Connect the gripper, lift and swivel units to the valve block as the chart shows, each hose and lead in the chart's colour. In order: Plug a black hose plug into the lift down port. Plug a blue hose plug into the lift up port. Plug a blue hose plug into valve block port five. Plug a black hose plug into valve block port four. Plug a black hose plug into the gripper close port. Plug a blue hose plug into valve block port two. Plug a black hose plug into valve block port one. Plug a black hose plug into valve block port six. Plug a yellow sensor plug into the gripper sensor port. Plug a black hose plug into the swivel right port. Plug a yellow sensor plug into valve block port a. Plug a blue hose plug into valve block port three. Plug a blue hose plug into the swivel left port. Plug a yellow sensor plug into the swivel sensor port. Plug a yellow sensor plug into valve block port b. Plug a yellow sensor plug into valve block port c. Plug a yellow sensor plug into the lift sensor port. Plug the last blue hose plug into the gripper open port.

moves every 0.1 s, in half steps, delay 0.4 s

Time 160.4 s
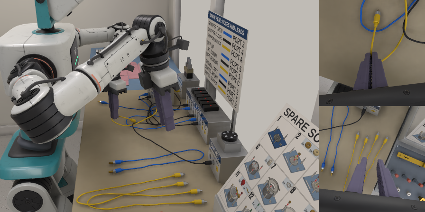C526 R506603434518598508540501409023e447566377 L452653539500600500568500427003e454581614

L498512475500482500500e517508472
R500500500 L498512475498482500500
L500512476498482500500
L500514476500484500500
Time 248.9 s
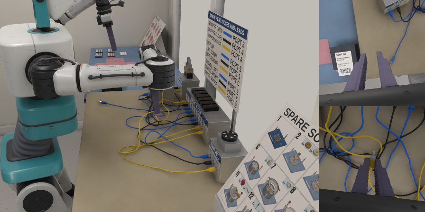C526 R496649550512599512530508405012e500577468 L444603624519598503518500402023e369574640

R475508583504490500500
R483518562504494500500
R493528534
R499532513503498499500e492510512
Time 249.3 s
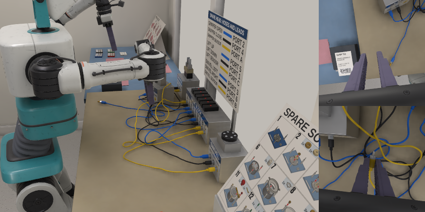C526 R489649573510598515539510408012e492578489 L444603624519598503518500402023e369574640

R501520503e501504498
hold
hold
hold
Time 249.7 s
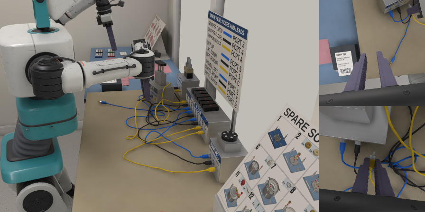C526 R485653587509598517544511411012e484582501 L444603624519598503518500402023e369574640

R507502503
R514500508499500497500
R514500508
R512500508
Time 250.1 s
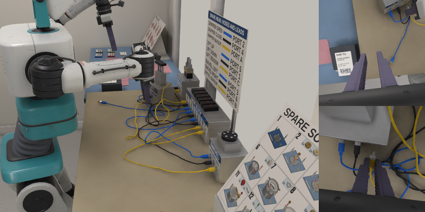C526 R485656587509598518544512411012e484582501 L444603624519598503518500402023e368574640

R513500506
R511500505
R508500501501502498500
hold
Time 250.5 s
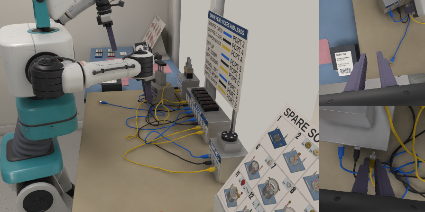C526 R487656589510598517545511411012e483583502 L444603624519598503518500402023e368574640

hold
R512500503501500498500
R517500506
R521502507502502496500
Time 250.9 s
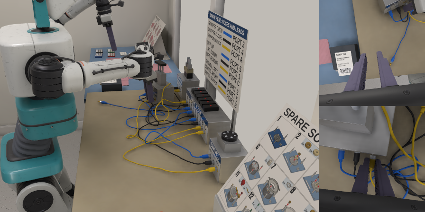C526 R488656590510598518544512411012e483583503 L444603624519598503518500402023e368574640

R522502510502502495500
R526502510503500493500
R528502511
R524502509
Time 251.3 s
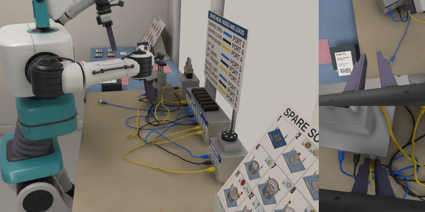C526 R489656590510598518545512411012e482583503 L444603624519598503518500402023e368574640

R526502510
R528502511503502493500
R524502511
R515502507504502495500
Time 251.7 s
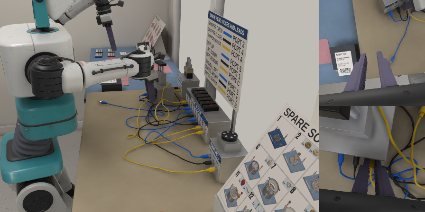C526 R490656590511598518545511411012e482583504 L444603624519598503518500402023e368574640

R506500501503502497500
R499500497503502499500
R494500495500500500500
R494500495499500502500
